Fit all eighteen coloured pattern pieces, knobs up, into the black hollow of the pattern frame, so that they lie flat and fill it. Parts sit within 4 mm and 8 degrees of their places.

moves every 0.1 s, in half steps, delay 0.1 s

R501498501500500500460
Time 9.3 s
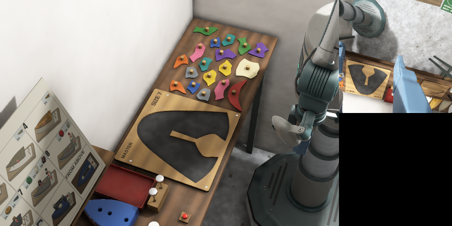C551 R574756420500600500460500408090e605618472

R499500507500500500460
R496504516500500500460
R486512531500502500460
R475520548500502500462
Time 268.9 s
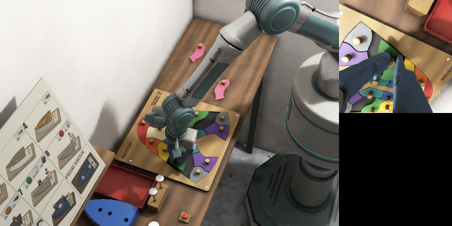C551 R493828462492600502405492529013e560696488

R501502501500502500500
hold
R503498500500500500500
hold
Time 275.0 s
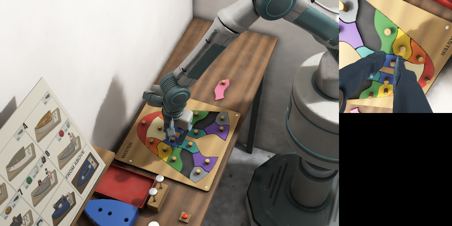C551 R490824482491600503408491539022e560692497

R506496596501516499500
R509496596501516499500
R508496598500516500500
R512498602500516500500
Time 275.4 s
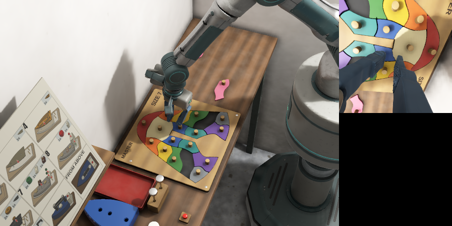C551 R491824503492600503414492550022e560690508

R515500605501516499500
R515500602501518499500
R515498599501518499500
R519498597503516500500
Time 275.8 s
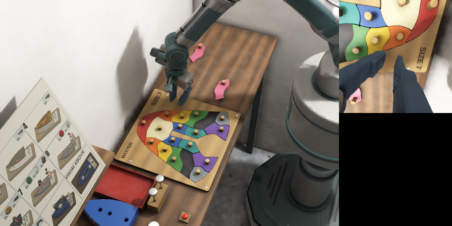C551 R493824526494600504421493561022e561689520

R523500599503516500500
R526502599500516500500
R525500597500516500500
R527498595501516499500
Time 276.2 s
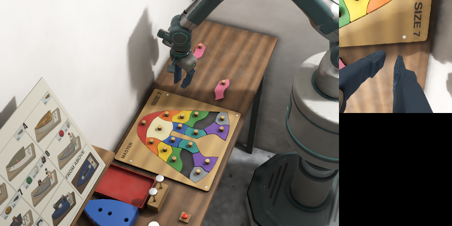C551 R498825547494600504429493570022e562688531

R530498595501516499500
R533494595501518499500
R536492595501518499500
R535490593501516499500
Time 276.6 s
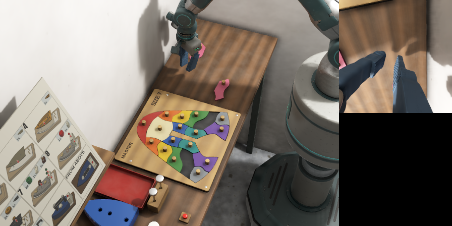C551 R504825568496600505438494578022e565688542

R533492589501516499500
R534496585501516499500
R534500582500516500500
R532500573500514500500
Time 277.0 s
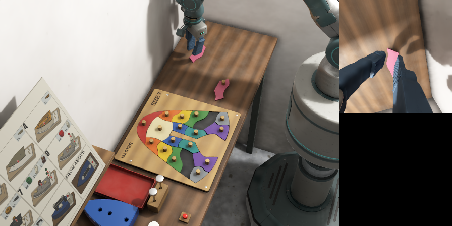C551 R512824588497600505448494585022e569688552

R530498561501512499500
R523502545501508499500
R516506530501506499500
R509512514
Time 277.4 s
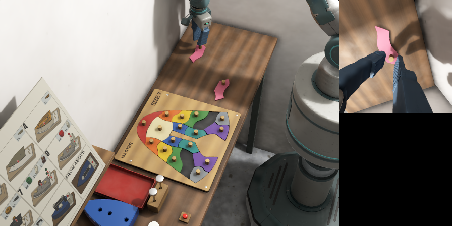C551 R517825600498600504455495589022e572690560

R503516503
R501514499
R501510499501500501500
R501504499
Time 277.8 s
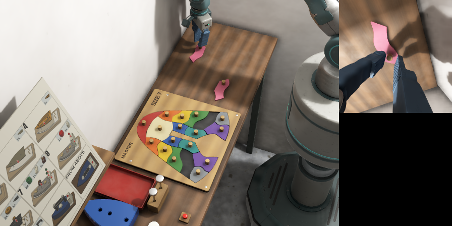C551 R518828601498600505456495590022e571692562

R501502499
hold
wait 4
R501498496
R500498494
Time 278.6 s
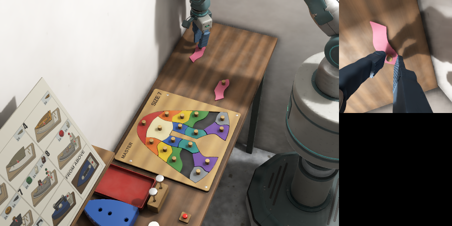C551 R518829601498600505456494590022e570693562

hold
hold
hold
R503500497
R506502497
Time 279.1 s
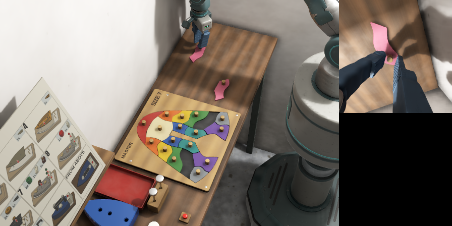C551 R518829601498600505456494590022e570692562

R508504497
R506506497
R501508499
R501510499
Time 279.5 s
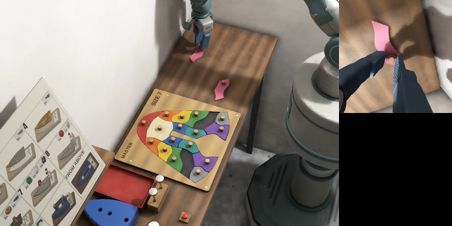C551 R519831601498600505456494590022e570693562

R503510500
R503508500
R501508499
R501506499
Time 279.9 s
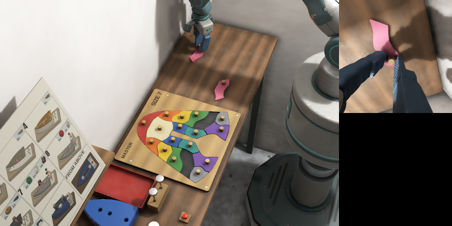C551 R519834601498600505456495590022e569694563

R501504499
hold
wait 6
R501498499500500500488
hold
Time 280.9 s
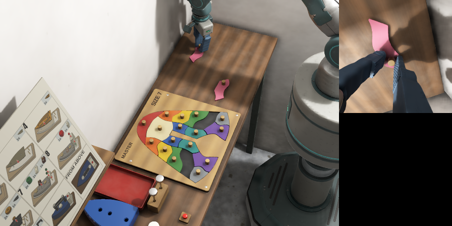C551 R519835601498600505456494590022e569695564

hold
hold
R501498499500500500496
hold
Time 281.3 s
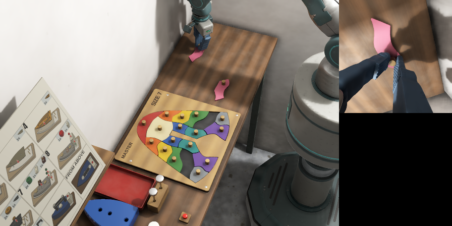C551 R519835601498600505456495590014e569695564

R501498499500500500496
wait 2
R501494499
R501490499
R504482499
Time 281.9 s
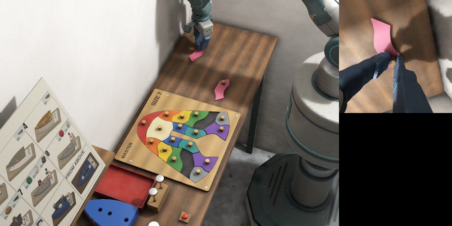C551 R519834601498600505456495590013e569695563

R504474499
R501466499
R501466496
R497470486500498500500
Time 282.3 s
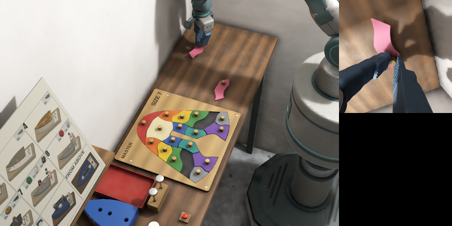C551 R519829601498600505456495590013e571692562

R493478476
R487488453500496500500
R480496435499492501500
R473498420500490503500
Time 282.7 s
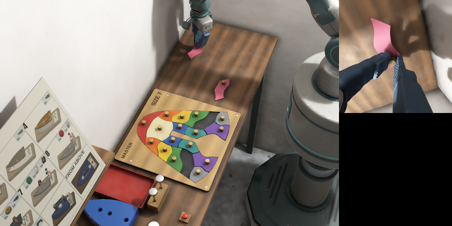C551 R517825594498600505454494589013e572689558

R471500410499490501500
R468498404499490501500
R470496403499490501500
R475496403499490501500
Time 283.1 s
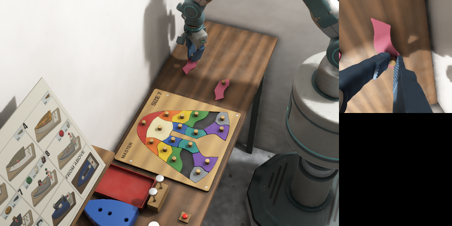C551 R510825574496600505447494585013e568687548

R480498404499490501500
R478498403499488501500
R477498401497488503500
R478500400496490501500
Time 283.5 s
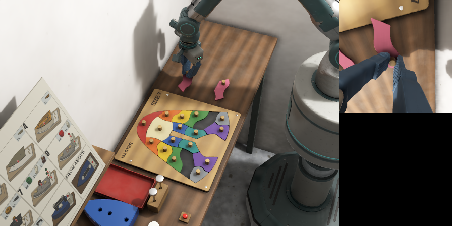C551 R504825553495600505440493580013e566686537

R480500398497490500500
R482498395499490501500
R487494394499490501500
R492492397497488503500
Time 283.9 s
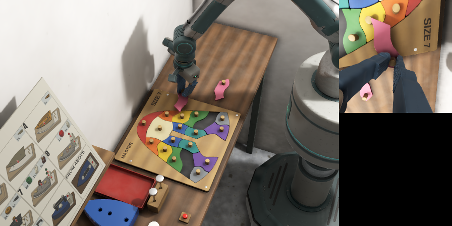C551 R500826530494600504435493575013e563686525

R495494400496488501500
R497498401497490500500
R499500401497490500500
R502498401499490501500
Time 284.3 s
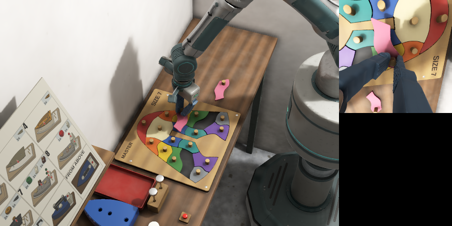C551 R498825508494600503429494570013e563687513

R505498401497490503500
R506498400497488503500
R506498402497488500500
R506496411497492500500
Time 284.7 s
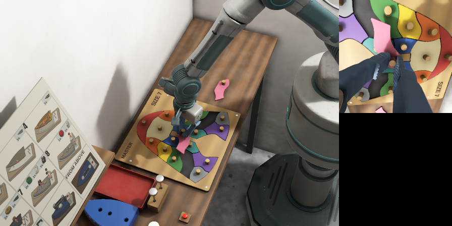C551 R499825485492600501423493563013e563688502

R508496424497492500500
R507498448
R504502467499496501500
R503508486
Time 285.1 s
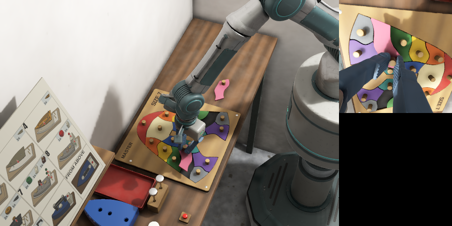C551 R500826471492600500420494560013e564690493

R503512497
R504514501
R506512503
R504506501
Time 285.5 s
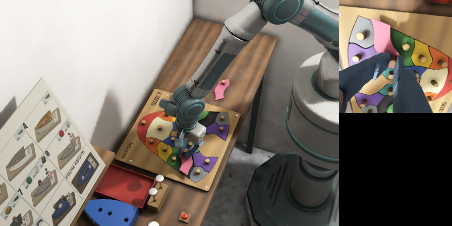C551 R500829470492600500420494559013e563691492

hold
R503498500
hold
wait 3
R504498504
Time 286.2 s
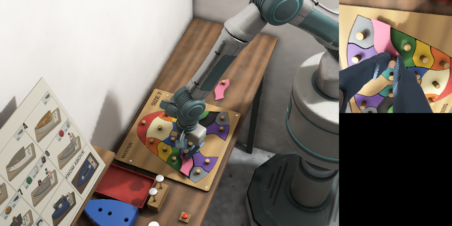C551 R500830469492600500420493559013e563692492

hold
R503496503
hold
hold
hold
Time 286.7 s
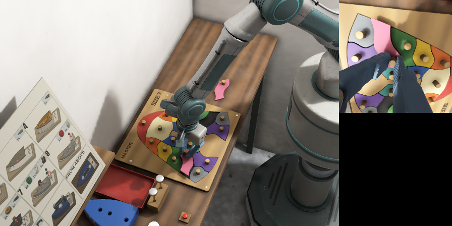C551 R501830470492600500420494559013e563692492

R501498501497500500500
R501500501
R504504501
R504504501
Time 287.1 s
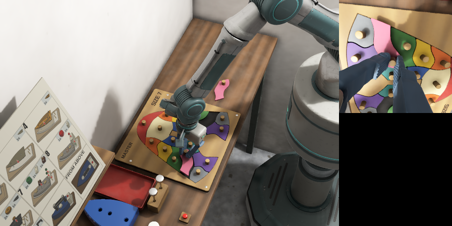C551 R501830470492600499420494559013e562692492

R504504501
R503502503
R501502501
hold
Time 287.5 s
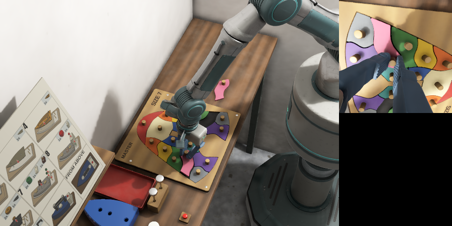C551 R501832470492600499420494559013e562693492

R503500500
hold
hold
R501496501
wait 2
R503498503503500500500
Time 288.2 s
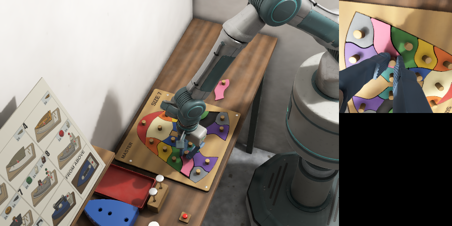C551 R501832470492600499420494559013e561693492

hold
R503498500503500500500
R503498500504500499500
R503498500504500499500
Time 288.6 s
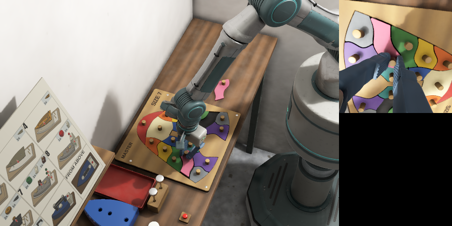C551 R501832470492600501420493559013e561693492

R501498501503500500500
R500498500503500500500
R501498501503500500500
hold
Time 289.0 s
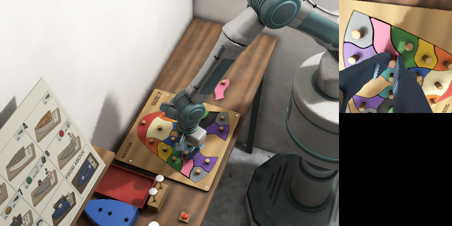C551 R501832470493600503420492559013e561694490

R501496501
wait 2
R503498500
R504500499500500500514
R504500499500500500507
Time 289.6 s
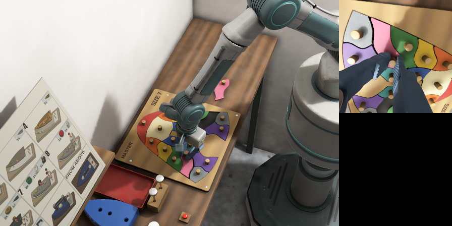C551 R501833470493600504420492559013e561694490

hold
hold
R503496503
R501494504
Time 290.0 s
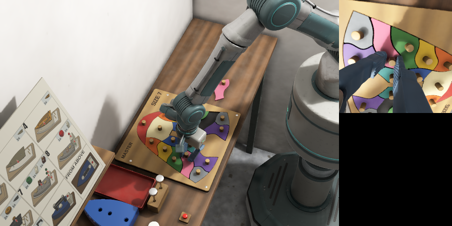C551 R501833470493600504420492559020e561694490

R501492504
R503486503
R504478501
R503470500
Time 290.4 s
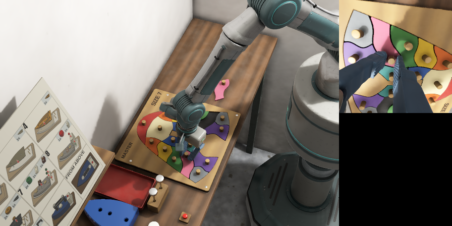C551 R501832471493600504420492559020e562693491

R500468500
R500478500
hold
hold
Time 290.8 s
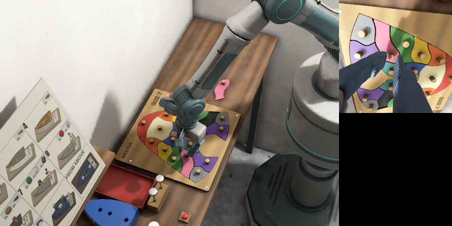C551 R501826470493600504420492559020e564691491

hold
hold
R506490511500496500505
R509484525500492500500
R513486549500486500500
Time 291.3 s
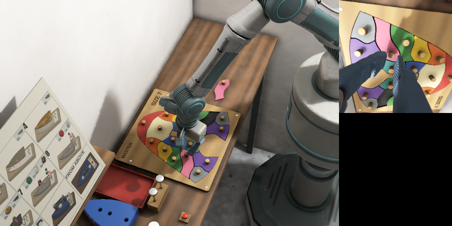C551 R501825472493600504418492557020e564690492

R519494569500480500500
R526498588499476499497
R533498597500472500500
R537496599500470500500
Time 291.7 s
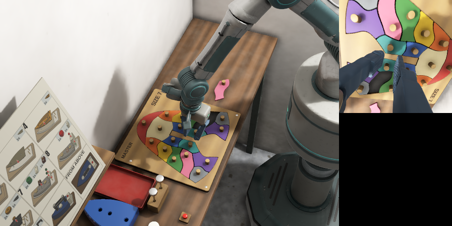C551 R505825488493600502410493544025e566686500

R539496595501470499500
R540498593501472499500
R542498592501470499500
R543496587501470499500
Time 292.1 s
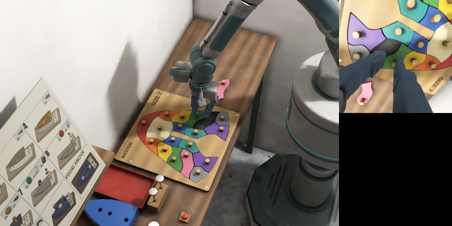C551 R514825509493600500403493522022e570681512

R544494586501470499500
R547496586503470500500
R550496586503470500500
R551500582501472499500
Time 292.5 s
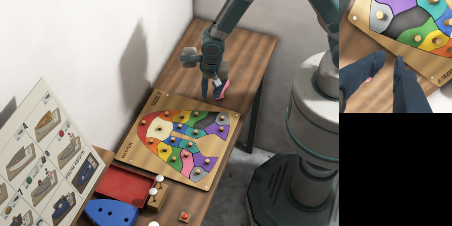C551 R523824528494600499400494499022e574678523

R550500577501472499500
R547500569501474499500
R541498558501478499500
R527500541503484500500
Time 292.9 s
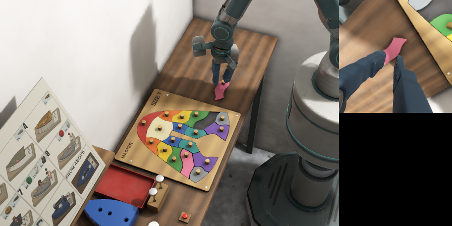C551 R533824544494600498402494479022e579676533

R517504525504490499500
R509512508503494497500
R503516500
R500514497500500500500
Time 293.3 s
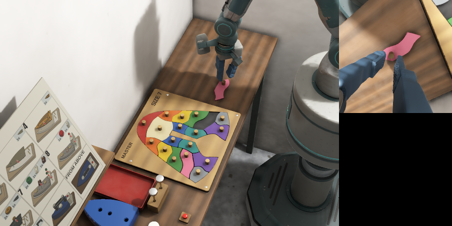C551 R536827548495600499404495472022e579676536

R499510499
R500506500
R503504500
R503502500
